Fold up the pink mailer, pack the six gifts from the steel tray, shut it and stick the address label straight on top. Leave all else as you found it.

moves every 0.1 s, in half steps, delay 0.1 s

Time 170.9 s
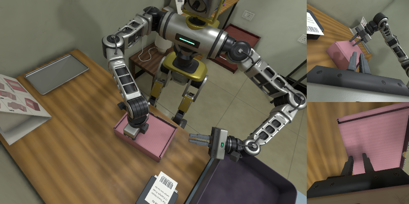C554 R499659318499600499546501589028e469598384 L551637309402512515504438579010e657614349

L499486462536460505500
L495492464536462505500
L493500466534462503500
L493508470534460503500
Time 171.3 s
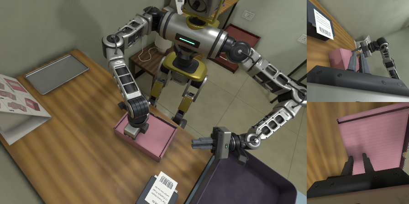C554 R499659318499600498546502589028e469598384 L552633302401508488487420559010e661612352

L489516472536460505500
L487526474536462505500
L485532474534462503500
L485536476534462503500
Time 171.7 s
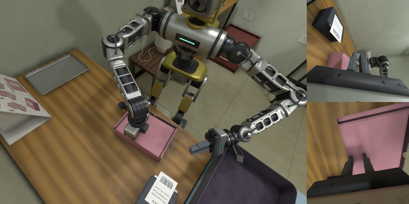C554 R499659318499600498546502589028e469598384 L550636296408511463477408530010e661615353

L486540478536460505500
L486542478536460505500
L486542478534460503500
L486542478534460503500
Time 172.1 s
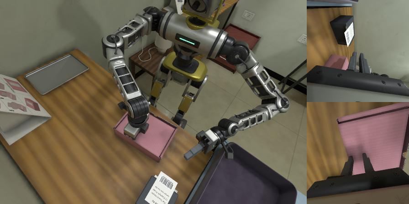C554 R499659318499600498546502589028e469598384 L547644291421520442476403498010e655632356

L481544476530466503500
L471544467520478502500
L469536467510490500500
L484518480504496500500
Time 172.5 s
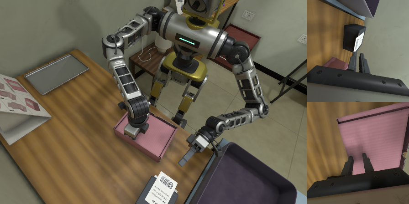C554 R499659318499600498546502589028e469598384 L543653286435532431482405473010e642646356

hold
hold
hold
L498502498
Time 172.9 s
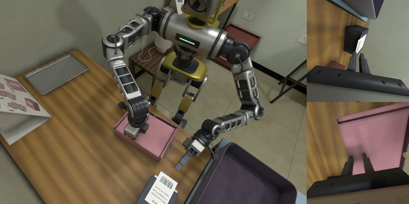C554 R499659318499600498546502589028e469598384 L541655284437533430482406471010e639647355

R502522504 L498502498500500500516
R500508502 L490506490
R500488502 L482510480
R492458508e490470508 L479510476
R482430518 L482508478
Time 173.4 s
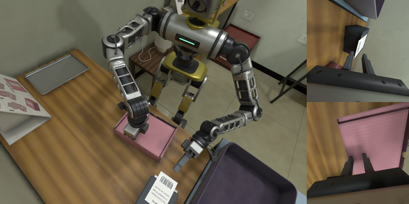C554 R499659319499600500546500589028e469597384 L539657282437533430482406471026e637648354

R461444537 L484508482
R443474553 L486508484
R431494560 L486508486
R431496560 L488506488
